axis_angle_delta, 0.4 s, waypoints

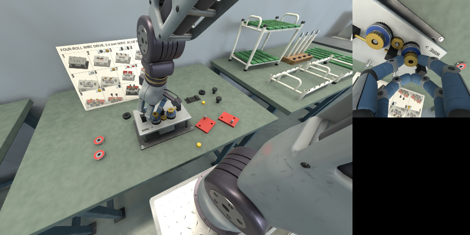R 640 114 130, 23 16 -96, -58 81 0, 20, tips 18 -18 146, 18 18 146, -18 5 142, -18 -7 142. Base. Head -24 48. Camera 316 158 443, 61 -27 -74, -41 -91 0

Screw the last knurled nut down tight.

position: 0.4 -0.9 0.1; rotation: 0.01 0.00 -1.00 36.1; gripper: 0.5; thumb: 0.0 1.0 -0.3; index: -0.1 -1.6 -0.6; middle: 0.0 -0.2 -0.1; ring: 0.0 0.2 -0.1
base: 0.0 0.0 0.0
head: -0.1 0.0
